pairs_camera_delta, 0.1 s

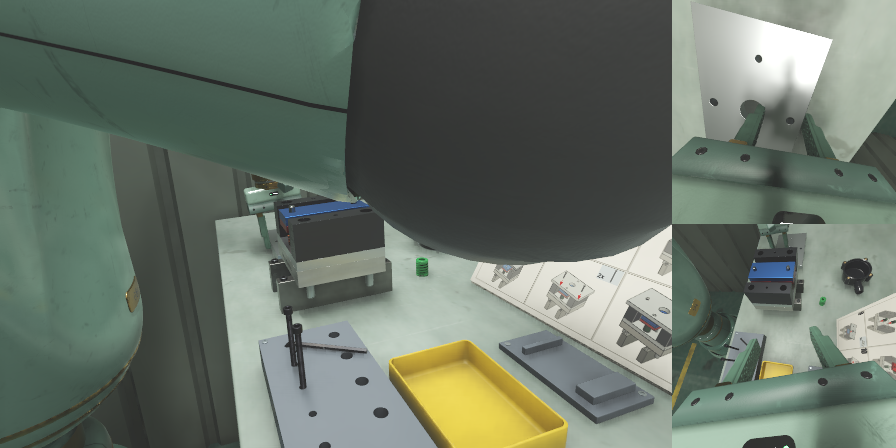R 131 -86 412, -36 55 76, 81 -22 55, 70. L -118 33 877, 14 95 29, -94 22 -25, 51. Base. Camera 287, -7 -96 -27

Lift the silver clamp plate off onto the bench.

R: position x=+0 y=+0 z=+0 | L: position x=+0 y=-1 z=+0 rotation rx=+0.3 ry=+0.2 rz=-0.6 grip=-11 | base forward=+0 left=+0 turn_left=+0.0
